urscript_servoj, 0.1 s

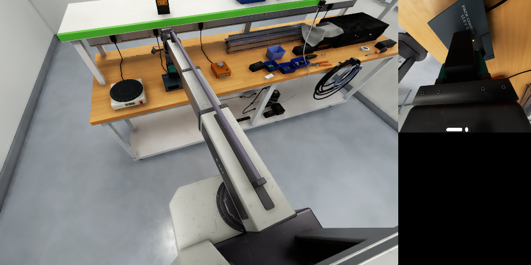R joints -4 199 232 0 -90 -71, 879 52 937, 0 0 -100, 96 -27 0, 38. Torso joints 650. Base. Camera 22 149 1517, 51 -16 -84, -30 -95 0
servoj([-0.0621, 0.199, 0.232, 0.0012, -1.5738, -1.2402])
rq_move(152)
set_torso([0.650])
set_base([0.000, 0.000, 0.0000])

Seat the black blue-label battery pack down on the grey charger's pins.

servoj([-0.0440, 0.203, 0.235, -0.0007, -1.5688, -1.3669])
rq_move(254)
set_base([0.000, 0.000, -0.0001])
